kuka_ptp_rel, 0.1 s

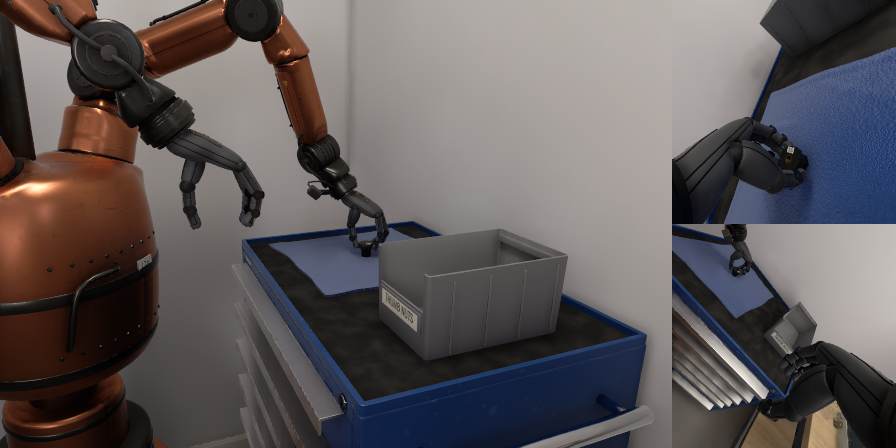R joints 24 34 30 119 -57 9 4, 475 -95 201, 0 1 -100, 71 70 0, 47, tips 12 10 104, 18 69 105, 3 69 105, -10 70 102. L joints 2 59 -40 105 140 31 -144, 501 372 33, 1 1 -100, -98 -18 -1, 28, tips 13 -17 105, 18 -58 105, 3 -58 105, -10 -51 102. Torso joints 339. Camera 848 -595 363, -38 88 -27, 92 40 0

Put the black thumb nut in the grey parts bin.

R: PTP_REL {A1 0.03, A2 -0.11, A3 -0.02, A4 0.13, A5 -0.01, A6 -0.09, A7 0.02}
R: GRIP(47.0)
L: PTP_REL {A1 -0.94, A2 -2.43, A3 -0.33, A4 1.31, A5 -1.47, A6 -1.05, A7 0.68}
L: GRIP(13.4)
